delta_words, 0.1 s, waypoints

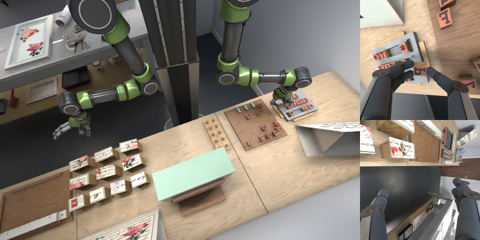R -624 717 306, -67 65 -36, -57 -76 -31, 126, tips 0 -75 146, 12 74 147, -12 74 147. L 526 866 515, 37 93 -3, -93 37 7, 23, tips 0 21 145, 12 -20 146, -12 -19 146. Base. Camera 1799, -9 89 45, 100 10 0

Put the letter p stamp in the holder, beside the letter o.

R right 0 tipaway 0i500500500m500500500 L right 11 away 2 cw 17 close 15t500493497i500507498m500506498
